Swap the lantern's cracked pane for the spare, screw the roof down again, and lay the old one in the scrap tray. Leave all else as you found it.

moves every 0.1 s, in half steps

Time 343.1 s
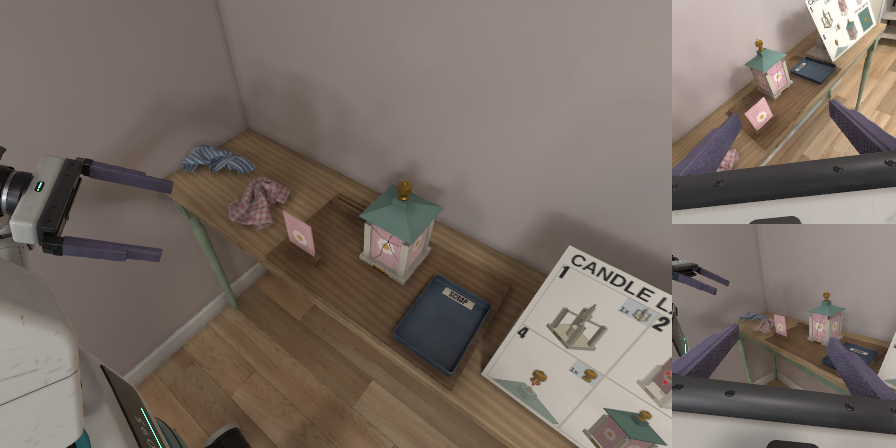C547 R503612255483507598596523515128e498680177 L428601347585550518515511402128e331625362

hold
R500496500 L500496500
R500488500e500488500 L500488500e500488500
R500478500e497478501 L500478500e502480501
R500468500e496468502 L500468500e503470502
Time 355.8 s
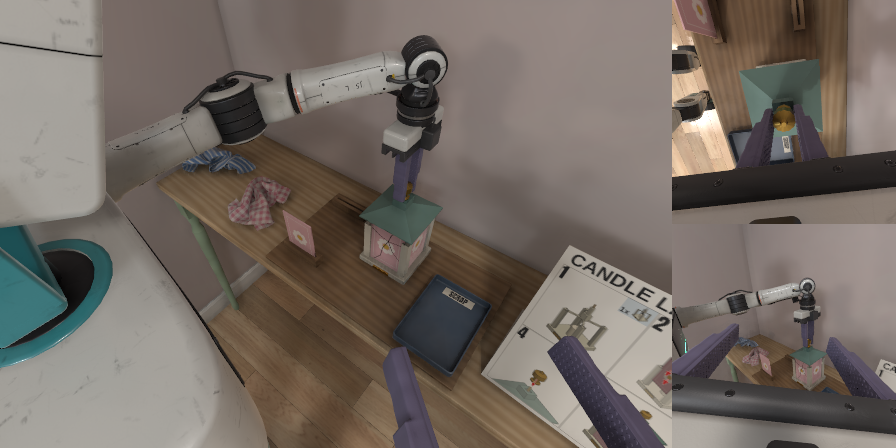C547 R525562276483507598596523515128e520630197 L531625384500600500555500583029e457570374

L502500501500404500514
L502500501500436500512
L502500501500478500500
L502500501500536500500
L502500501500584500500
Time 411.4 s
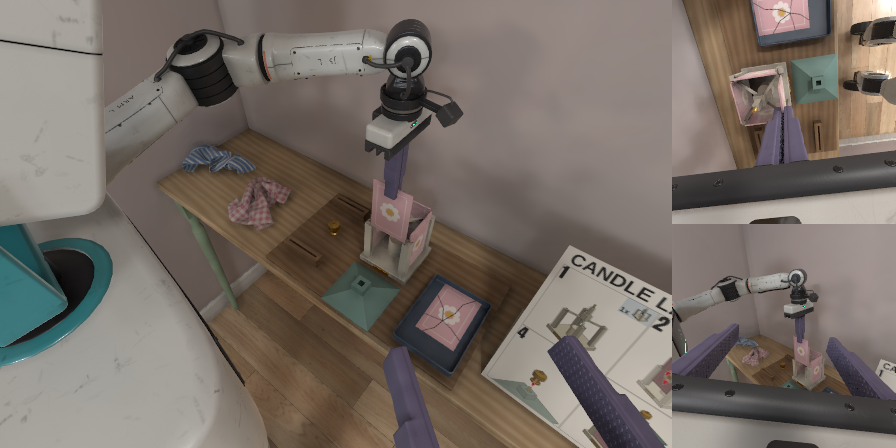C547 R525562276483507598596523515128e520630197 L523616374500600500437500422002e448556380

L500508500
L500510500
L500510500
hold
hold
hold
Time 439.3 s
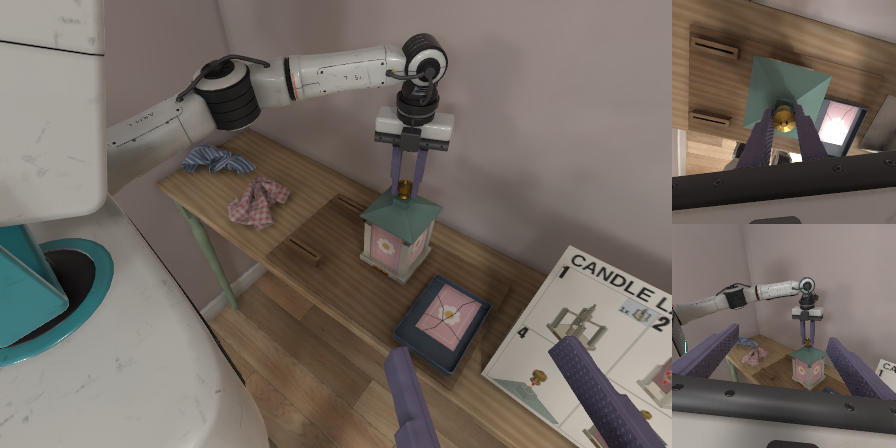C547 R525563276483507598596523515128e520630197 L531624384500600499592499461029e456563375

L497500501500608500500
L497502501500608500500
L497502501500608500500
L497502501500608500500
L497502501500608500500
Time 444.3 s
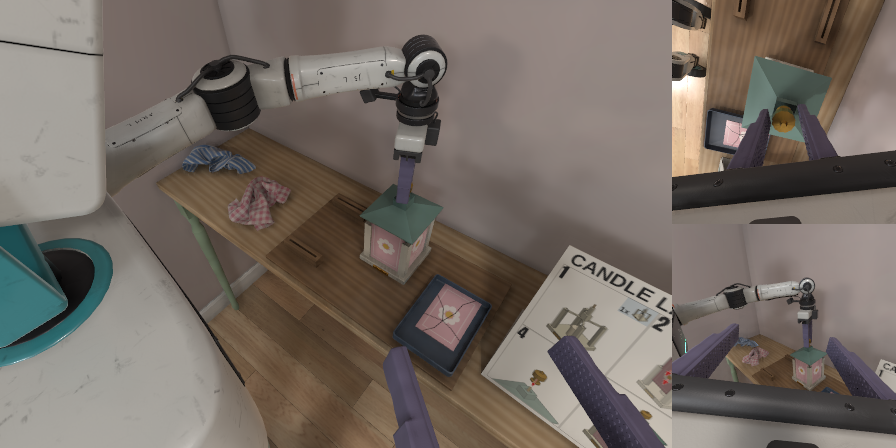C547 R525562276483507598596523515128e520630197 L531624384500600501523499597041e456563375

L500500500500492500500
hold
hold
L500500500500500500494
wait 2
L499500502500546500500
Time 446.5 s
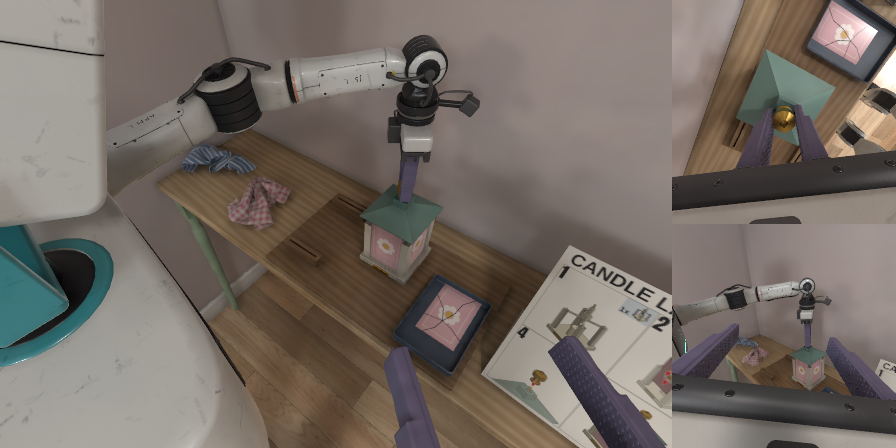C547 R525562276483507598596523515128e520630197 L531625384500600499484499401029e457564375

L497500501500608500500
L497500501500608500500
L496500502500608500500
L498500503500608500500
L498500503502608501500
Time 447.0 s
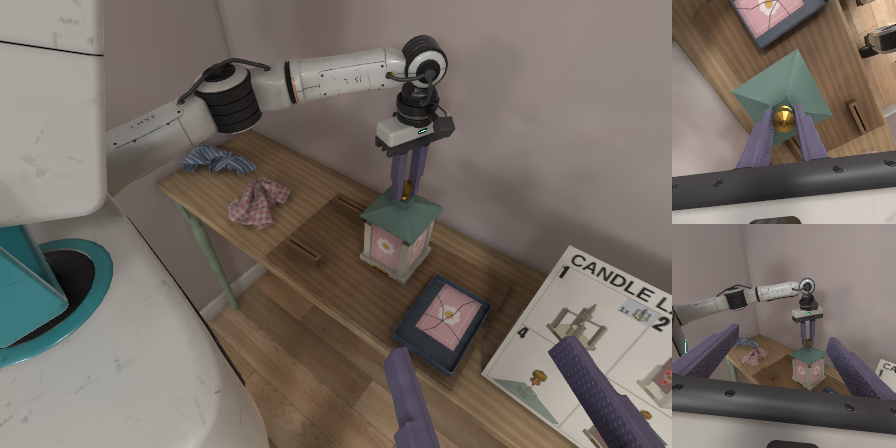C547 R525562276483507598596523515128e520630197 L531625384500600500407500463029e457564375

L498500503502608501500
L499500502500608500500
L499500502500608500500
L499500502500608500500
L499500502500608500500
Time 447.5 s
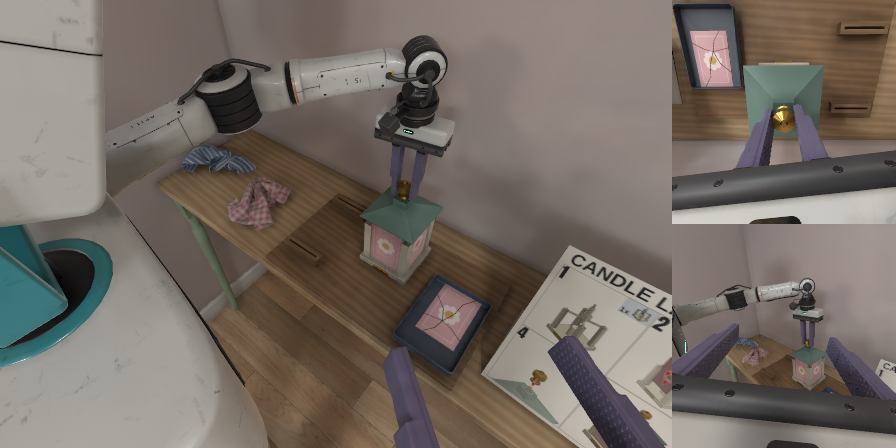C547 R525562276483507598596523515128e520630197 L531625384500600500414500551029e457565375

L499500502500608500500
L499500502500600500515
L499500502500566500512
L499500502500522500500
L499500502500462500500
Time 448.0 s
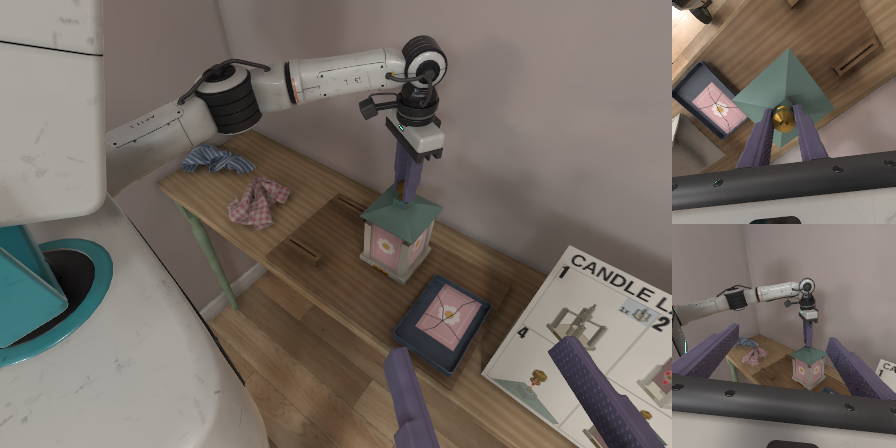C547 R525562276483507598596523515128e520630197 L531625384500600501463499593039e456565375

L499500502500414500500
L501498498500396500500
L501498498500394500500
L501500498500392500500
L500502500500392500500
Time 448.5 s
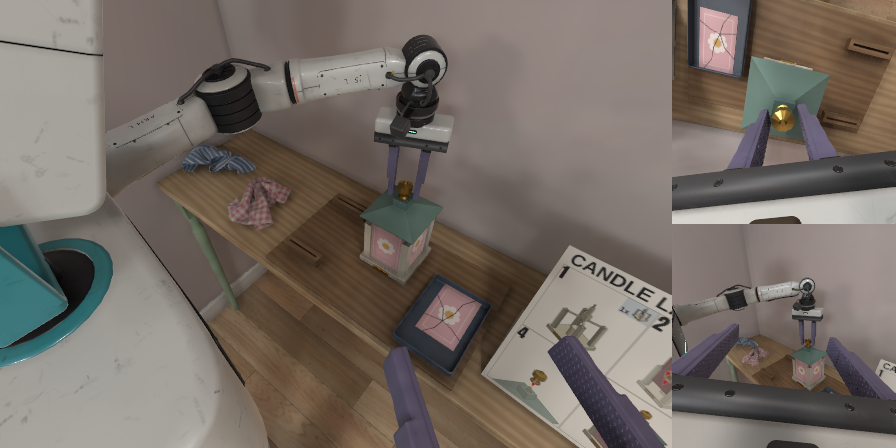C547 R525562276483507598596523515128e520630197 L531625385499600500402499521041e457564375

L500500500500392500500
L501500498500392500500
L501500498500392500500
L500500500500392500500
L502500501500392500500
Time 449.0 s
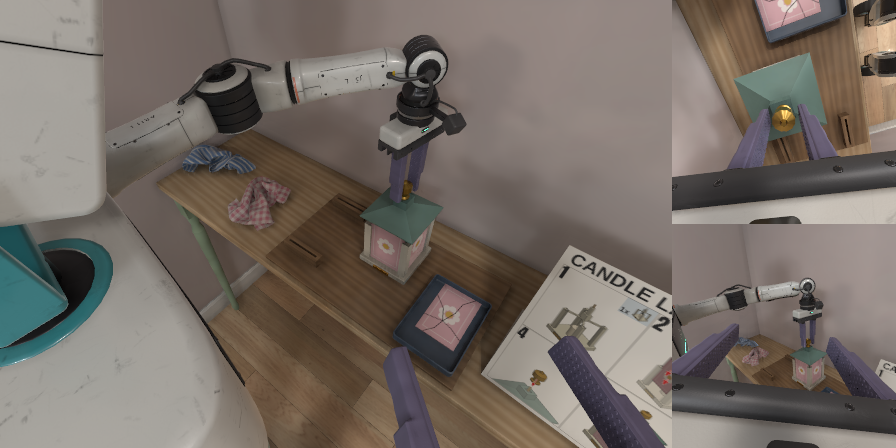C547 R525562276483507598596523515128e520630197 L531625384499600500432499427041e457564374

L502500501501392498500
L500500500501392498500
L499500502500392500500
L500500500500392500500
L500500500500394500500
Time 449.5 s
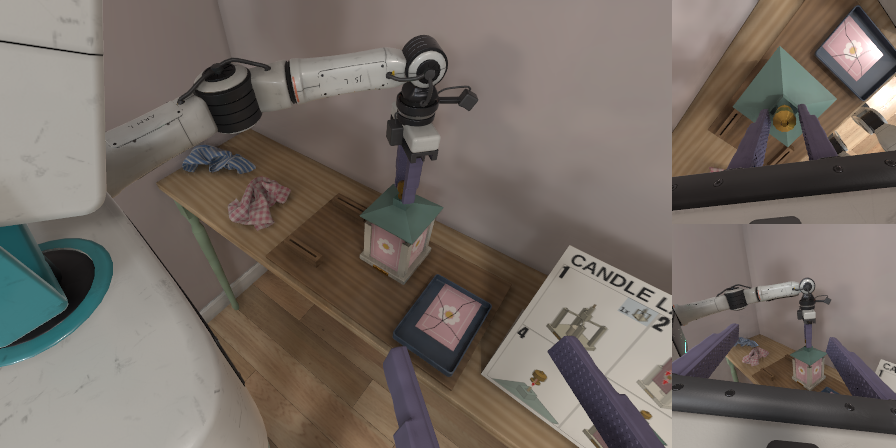C547 R525562276483507598596523515128e520630197 L531625384500600500527500404041e457564375

L500500500500394500500
L500500500500392500500
L500500500500392500500
L500500500500392500500
L500500500500392500500
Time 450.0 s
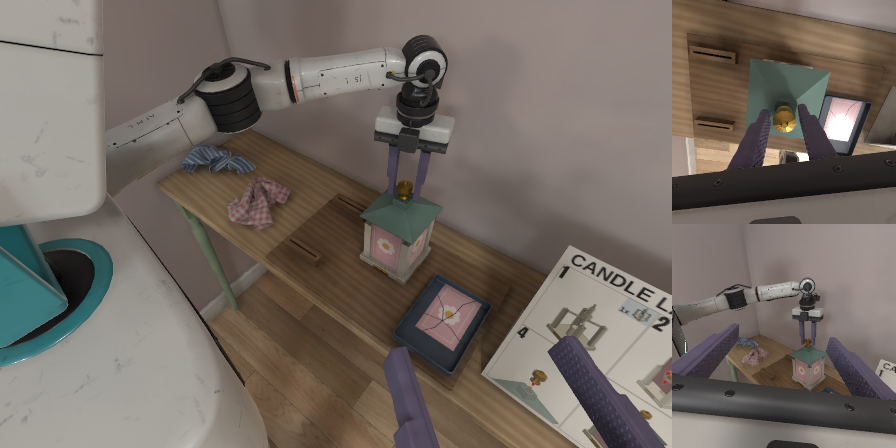C547 R525562276483507598596523515128e520630197 L531625384500600500596500473041e457564375

L500500500500392500500
L498500499500392500500
L498500499500392500500
L500500500500392500500
L502500501500392500500
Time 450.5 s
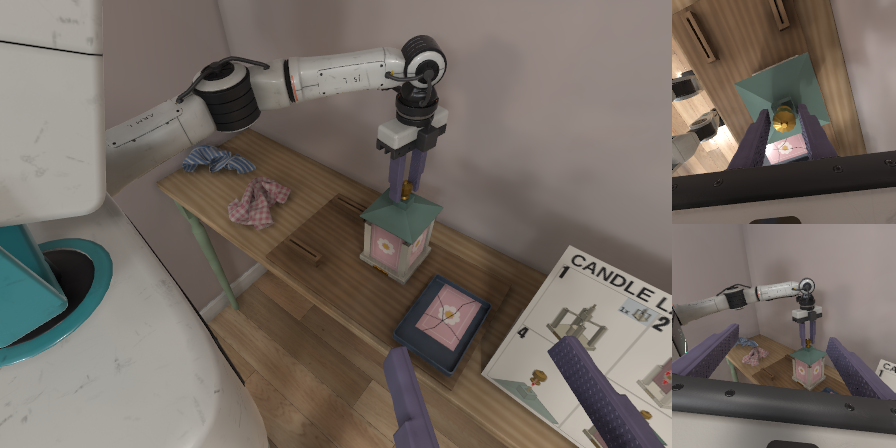C547 R525562276483507598596523515128e520630197 L531625384501600500580499560041e456564375

L500500500500392500500
L500500500500400500482e498490499
L500498500500434500500
L500498500500472500500
L498500499500492500500
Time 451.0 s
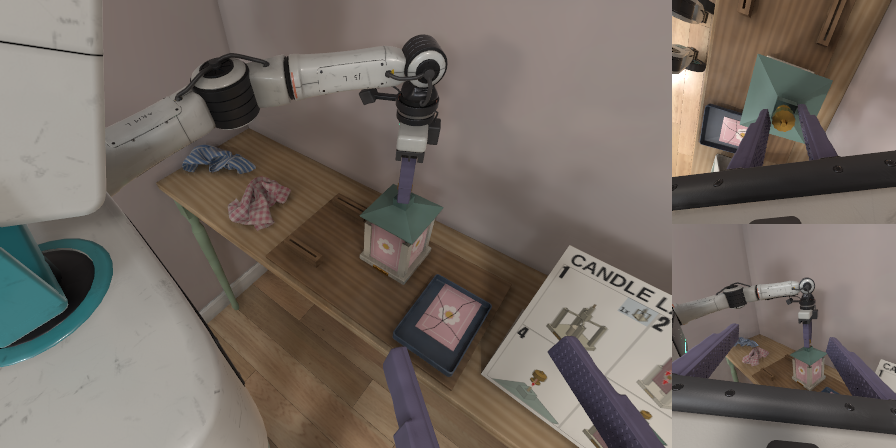C547 R525562276483507598596523515128e520630197 L531624384501600501520499598033e456562375

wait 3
L499500502500500500493
L499500502500500500504
hold
hold
L499500502500546500500
L499500502500592500500
L499500502500606500500
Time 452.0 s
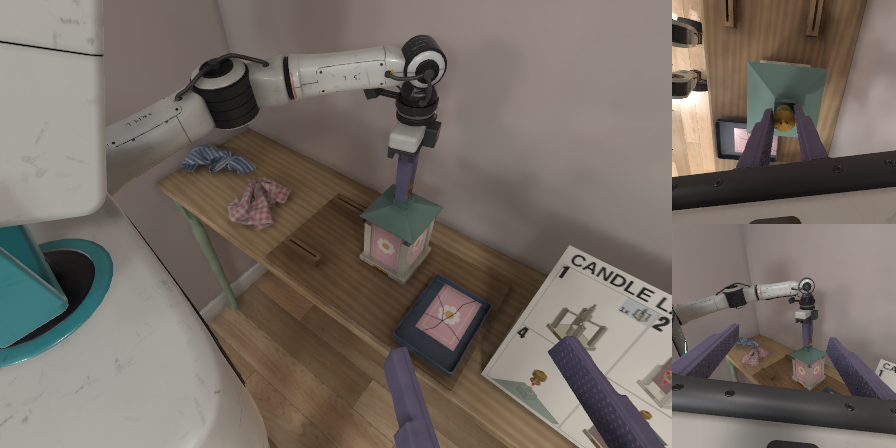C547 R525562276483507598596523515128e520630197 L531624384501600501552499586029e456562375

L499502502500606500500
L499502502500608500500
L500502500500608500500
L500502500500608500500
L500502500500608500500
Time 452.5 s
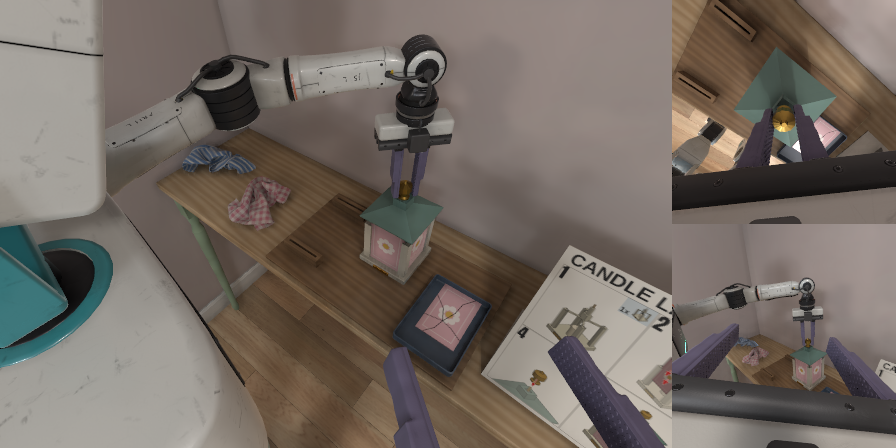C547 R525562276483507598596523515128e520630197 L531625384501600500600499501029e456563375

L498502499500608500500
L498502499502608501500
L498502499502608501500
L500502500500610500500
L499502502500610500500
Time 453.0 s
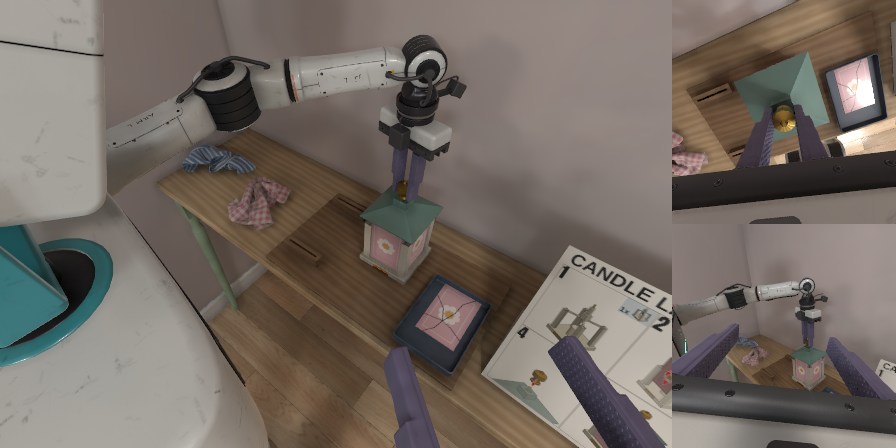C547 R525562276483507598596523515128e520630197 L531625384500600499553499415029e456563375

L497502501500608500500
L497502501500608500500
L497502501500608500500
L499502502500608500500
L499502502500608500500
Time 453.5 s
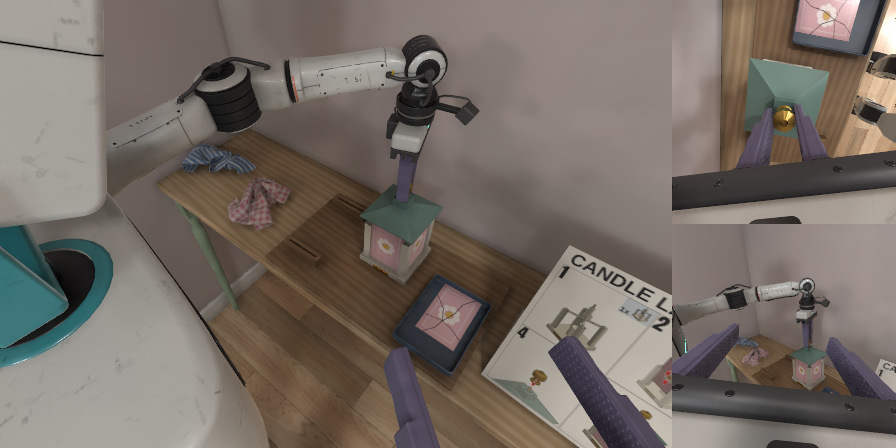C547 R525562276483507598596523515128e520630197 L531625384500600499454499411029e457564375

L499502502500608500500
L499502502500608500500
L499502502500608500500
L499502502500608500500
L499502502500608500500
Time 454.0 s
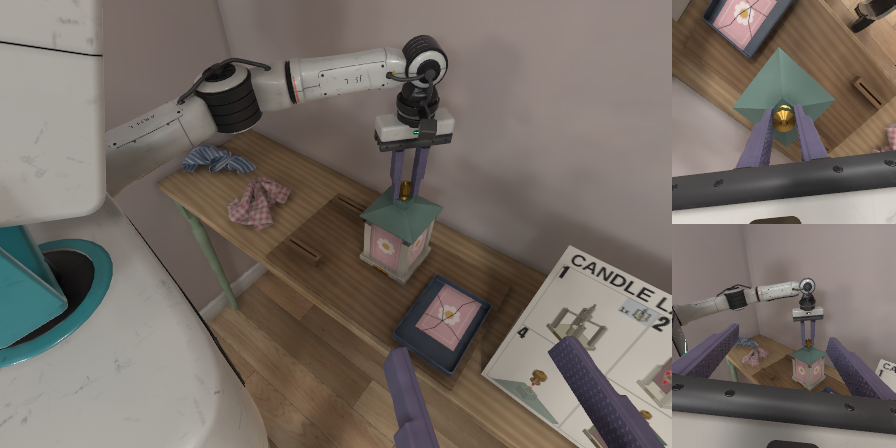C547 R525562276483507598596523515128e520630197 L531625384499600500400499493029e457564375

L499502502500608500500
L499502502500608500500
L499502502500608500500
L499502502500608500500
L499502502500600500515
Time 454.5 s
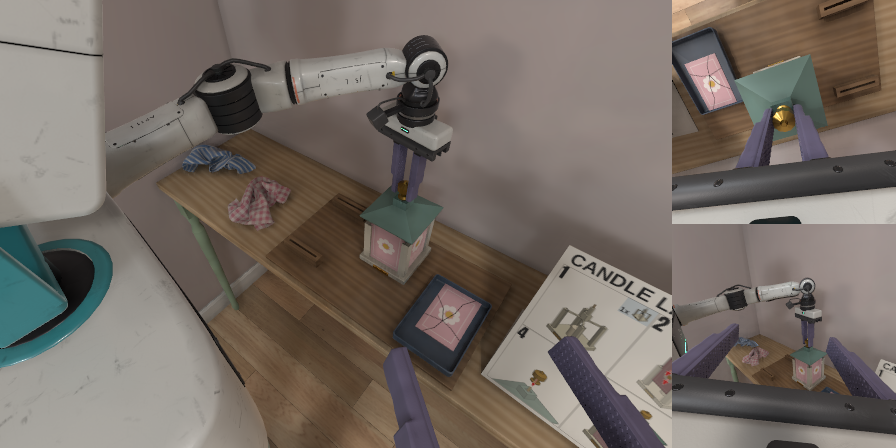C547 R525562276483507598596523515128e520630197 L531625384500600500442499582029e457564375

L499502502500566500512
L499502502500522500500
L500500500500464500500
L501498498501416498500
L501498498501396498500
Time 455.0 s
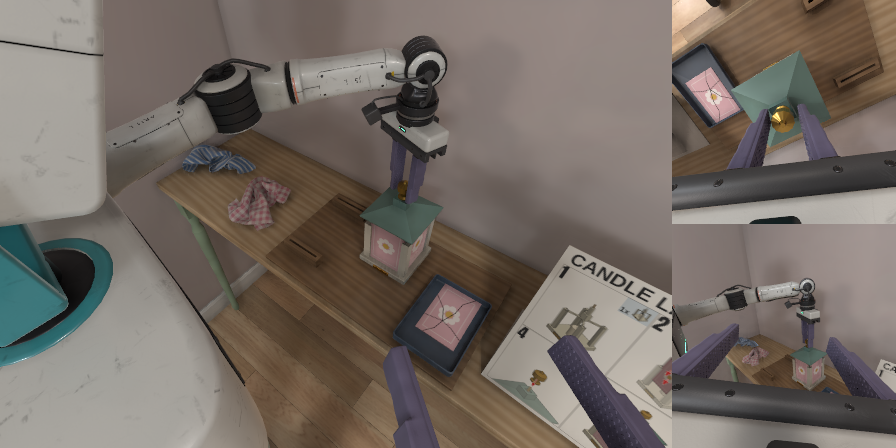C547 R525562276483507598596523515128e520630197 L531625384500600501441499581041e456564375

L500500500500392500500
L502500501498392499500
L500500500498394499500
L500500500500394500500
L500500500500392500500
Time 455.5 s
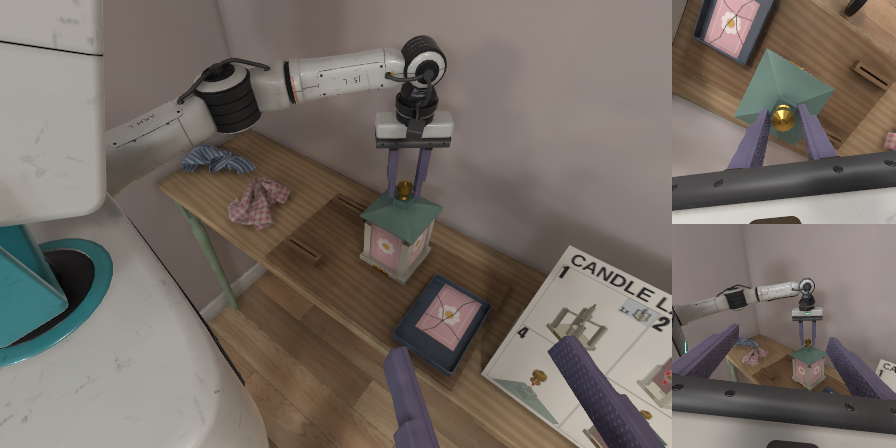C547 R525562276483507598596523515128e520630197 L531625385500600500400500502041e456564375

L500500500500392500500
L500500500500394500500
L500500500500394500500
L500500500500392500500
L500500500500392500500
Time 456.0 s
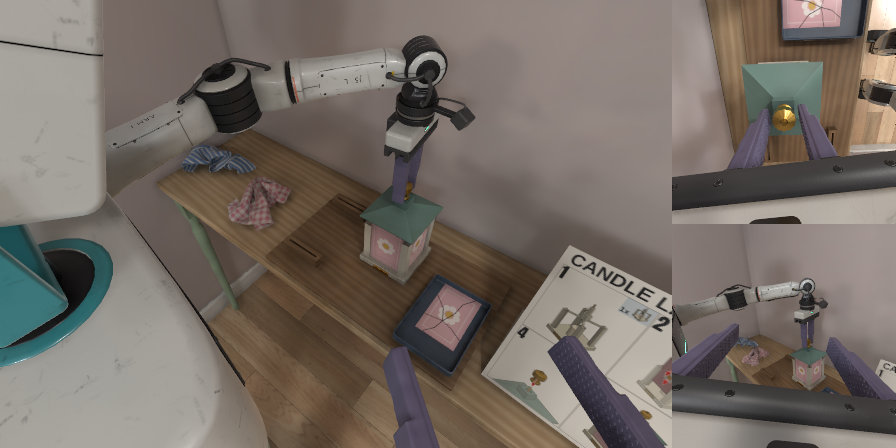C547 R525562276483507598596523515128e520630197 L530625385499600500455499411041e457564375

L501500498500394500500
L501500498500394500500
L500500500500394500500
L500500500500392500500
L500500500500392500500
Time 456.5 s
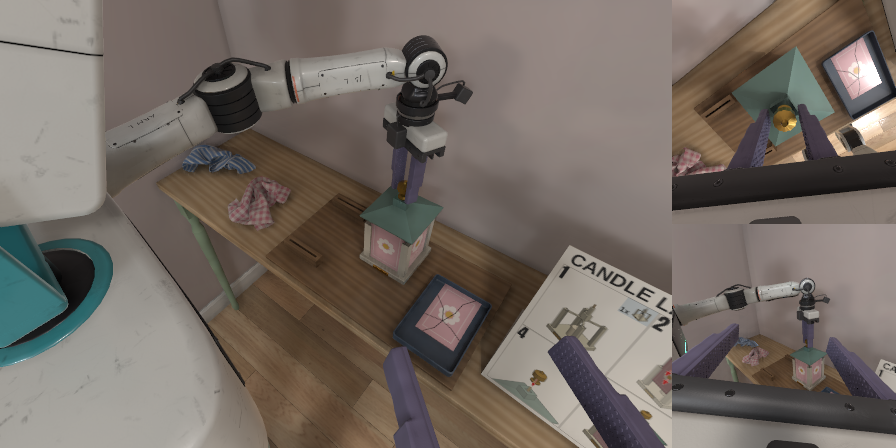C547 R525562276483507598596523515128e520630197 L530625384500600499552499415041e457564375

L500500500500394500500
L500500500500394500500
L500500500500392500500
L500500500502400501482
L500500500502434501500
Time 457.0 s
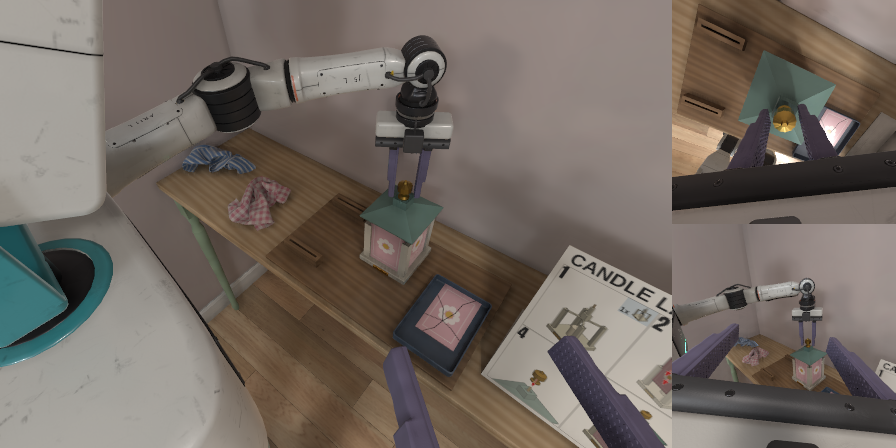C547 R525562276483507598596523515128e520630197 L531625384500600500600500497041e456564375

L500500500500472500500
L500500500500492500500
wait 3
L498500499500500500494
hold
hold
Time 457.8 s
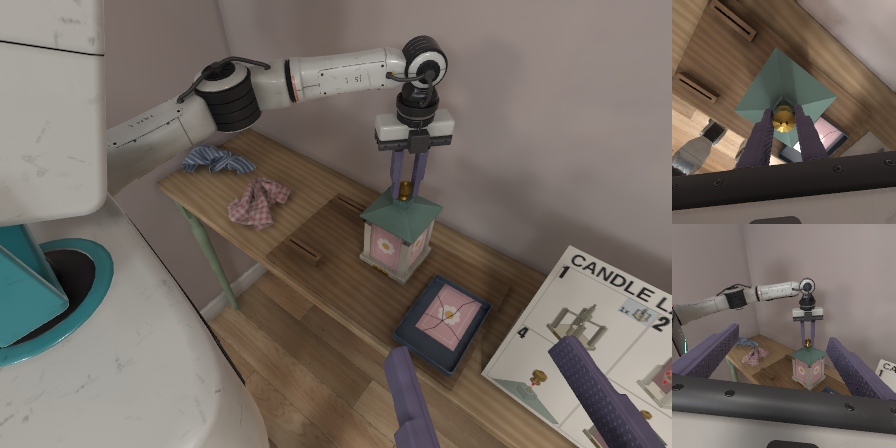C547 R525562276483507598596523515128e520630197 L531625384500600500599500511029e456564375

L500500500500540500500
L500500500500580500500
L498500499500594500500
L498500499500594500500
L498500499500594500500
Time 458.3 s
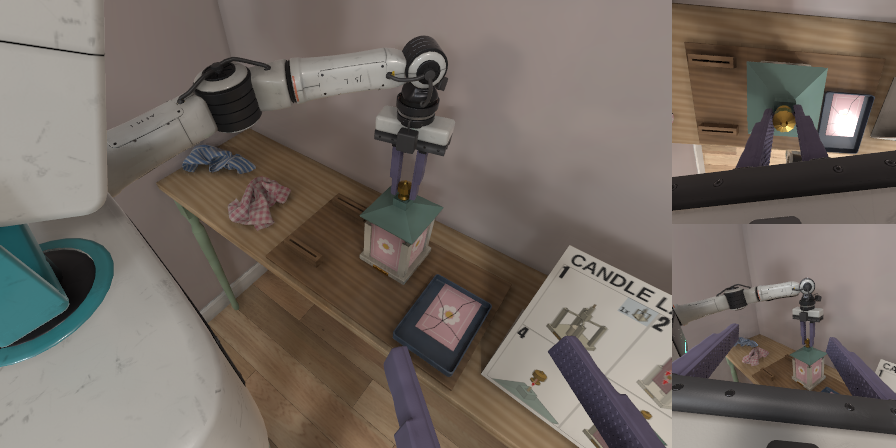C547 R525562276483507598596523515128e520630197 L531625384500600500585500448029e457564375

L498500499500594500500
L498500499500594500500
L497500501500594500500
L497500501500594500500
L497500501500594500500
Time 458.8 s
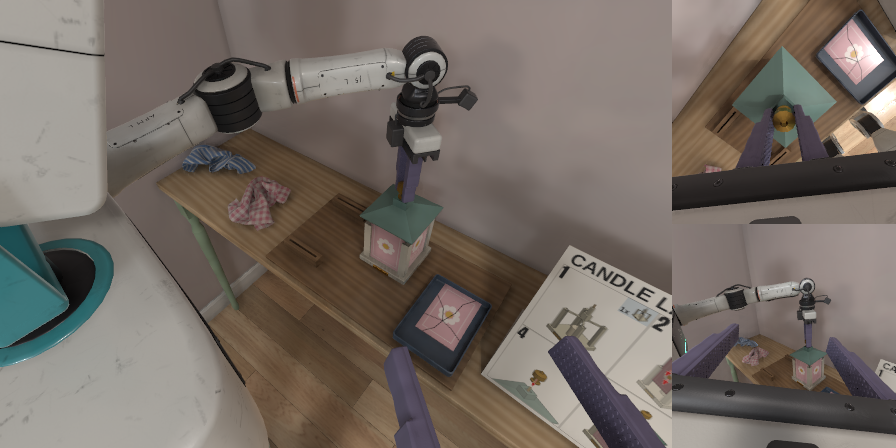C547 R525562276483507598596523515128e520630197 L531625384500600500513500401029e456564375

L497500501500594500500
L497500501500594500500
L497500501500594500500
L497500501500592500500
L499500502500576500500
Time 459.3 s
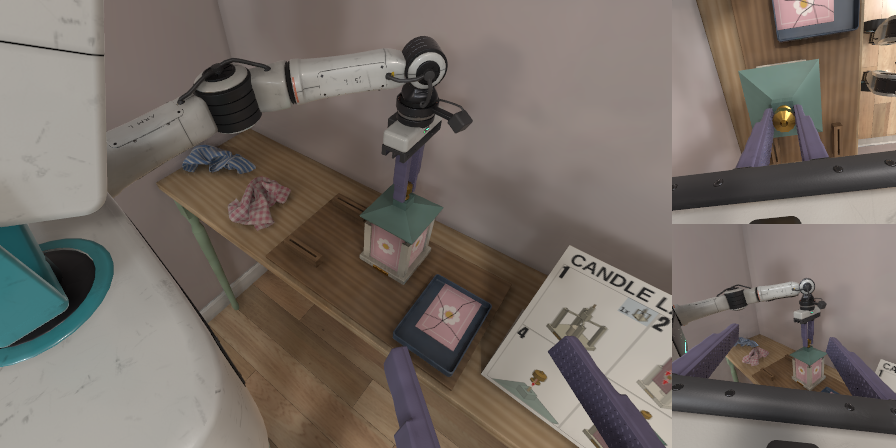C547 R525562276483507598596523515128e520630197 L531625384500600500431500428029e456564375

L499500502500558500500
L499500502500550500500
L499500502500550500500
L499500502500550500500
L499500502500550500500
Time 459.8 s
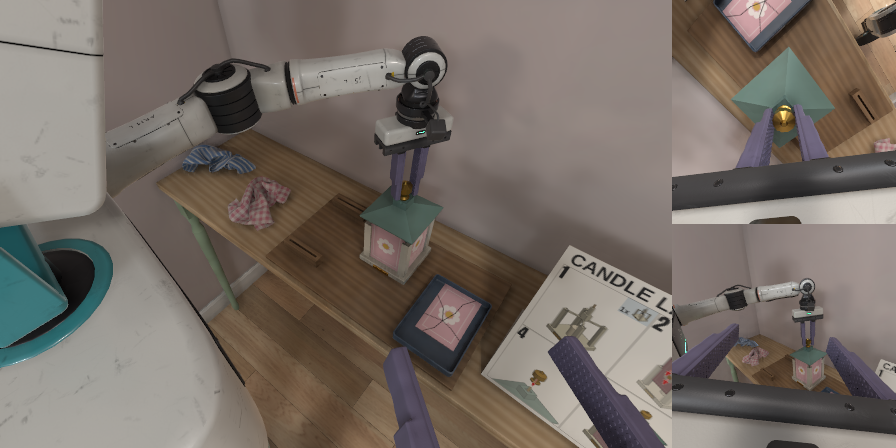C547 R525562276483507598596523515128e520630197 L531625384500600500404500471029e456565375

L499500502500550500500
L499500502500548500500
L499500502500536500500
L500500500500500500500
hold
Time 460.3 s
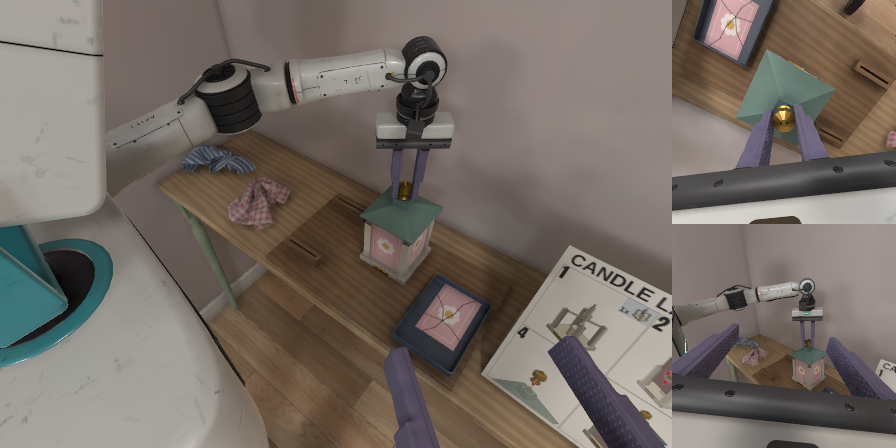C547 R525562276483507598596523515128e520630197 L531625384500600500400500504029e456565375

hold
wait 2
L500500500500500500500
L500500500500510500500
L500500500500522500500
L500500500500528500500
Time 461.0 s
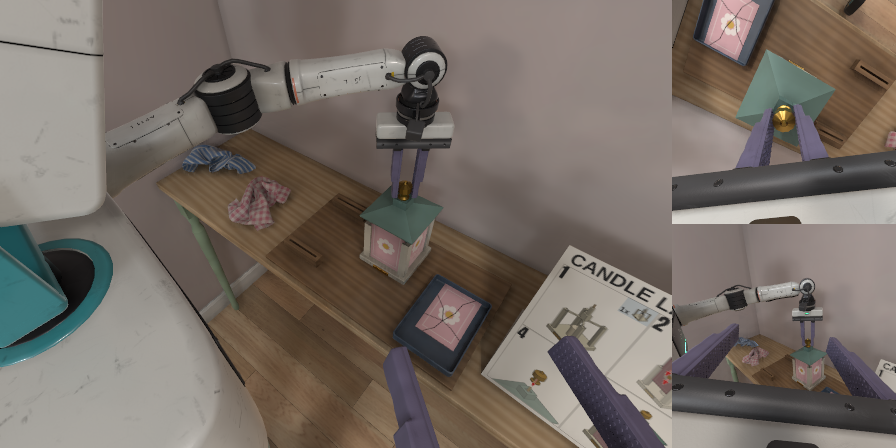C547 R525562276483507598596523515128e520630197 L531625384500600500400500506029e456565375

L500500500500528500517
L500500500500518500500
hold
hold
L500498500500502500506
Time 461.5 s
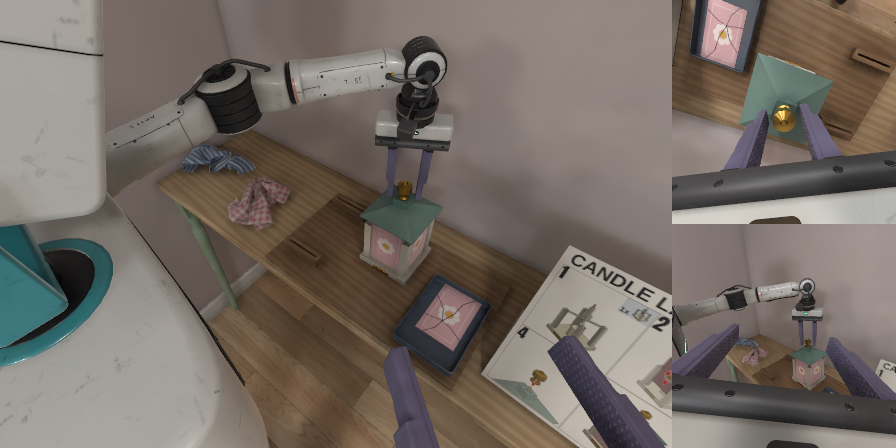C547 R525562276483507598596523515128e520630197 L531625384500600500402500519046e456565375

L500480500
L498460499500500500509
L495448497502500497500
L490444494504500493506
L479454492507498485500
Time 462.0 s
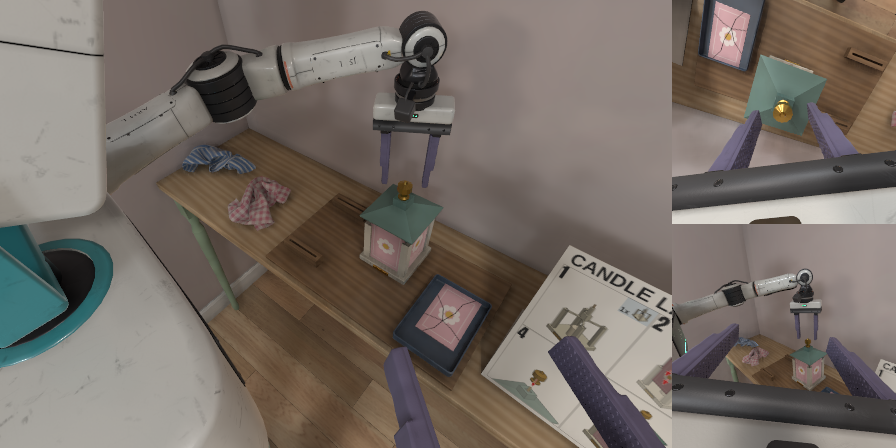C547 R525562276483507598596523515128e520630197 L530615384502600502402502520067e454559377

L468466487508498479506
L461472483510500476500
L459470479512500472505
L457470478512500472500
L457472478511500474500
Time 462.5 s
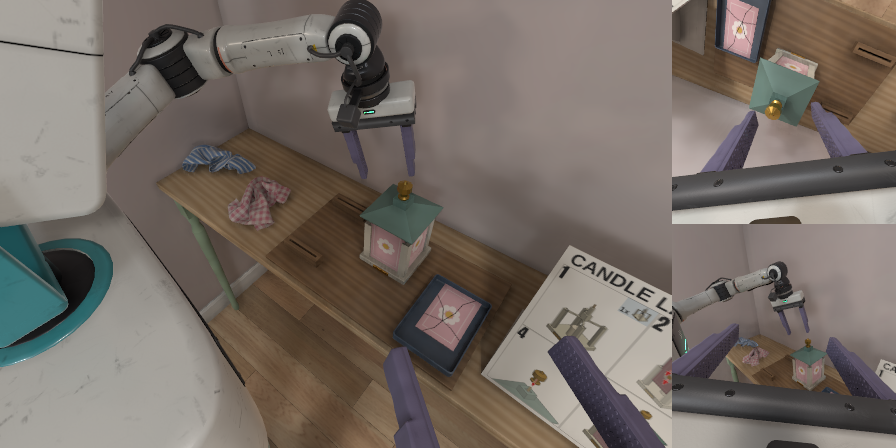C547 R525562276483507598596523515128e520630197 L520606379526596513405523521078e431557391

L466478483508500479500
L477484488507500485500
L488490493504500493500
L495496497501502498505
hold
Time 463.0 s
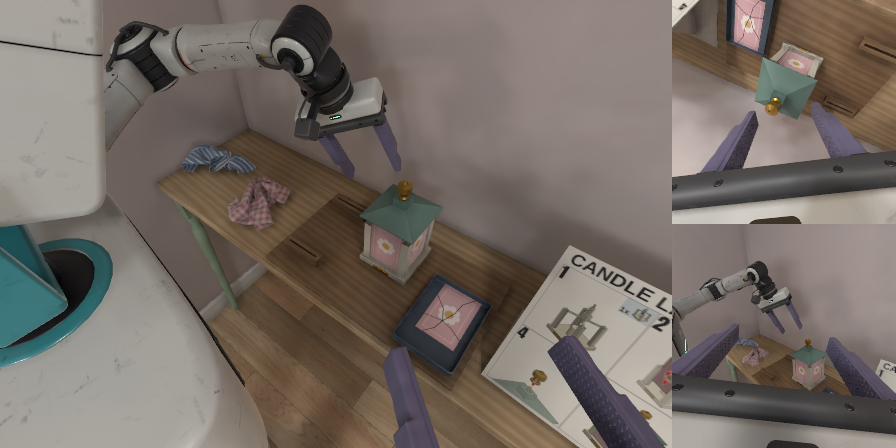C547 R525562276483507598596523515128e520630197 L514601376538590519409534523078e421556395

hold
L500502500
L500502500500500500497
hold
hold
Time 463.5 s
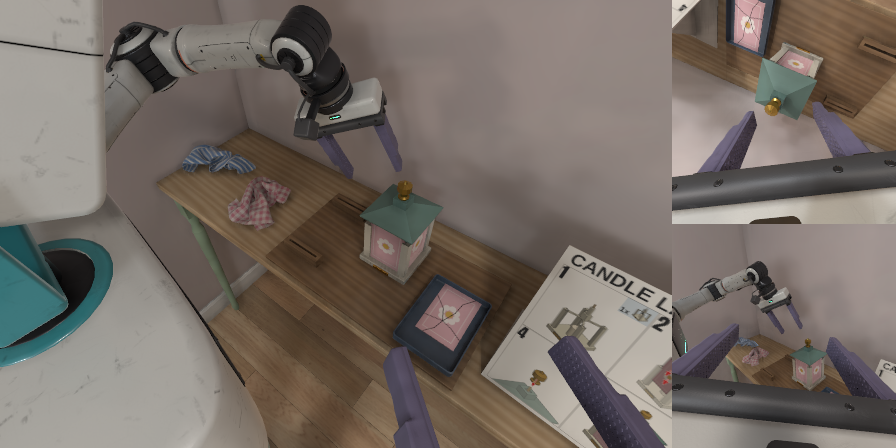C547 R525562276483507598596523515128e520630197 L514602376538591519409534523082e421557395

hold
hold
hold
hold
hold
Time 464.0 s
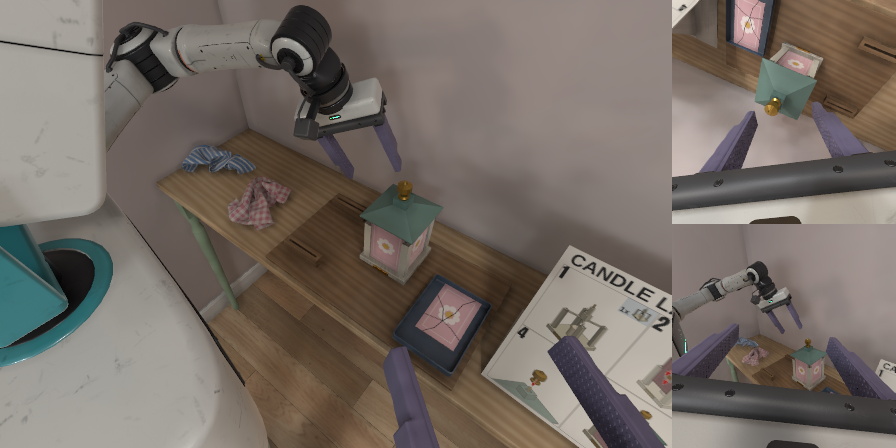C547 R525562276483507598596523515128e520630197 L514602376538591519409534523080e421557395

hold
hold
hold
hold
hold
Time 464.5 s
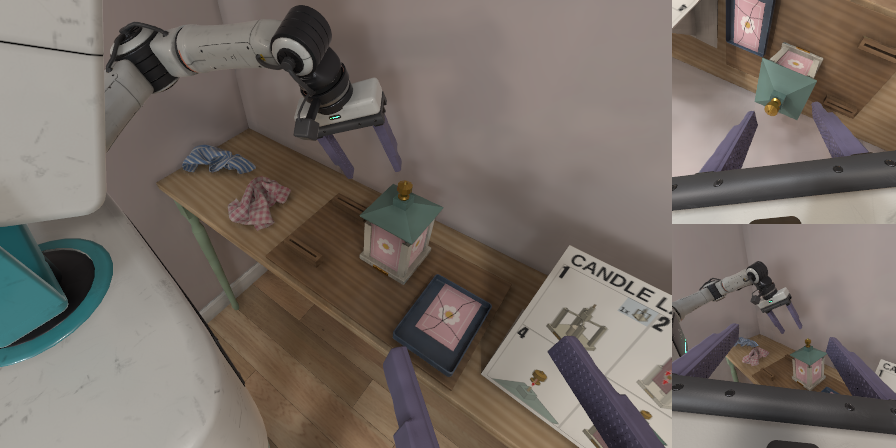C547 R525562276483507598596523515128e520630197 L514602376538591519409534523080e421557395

done
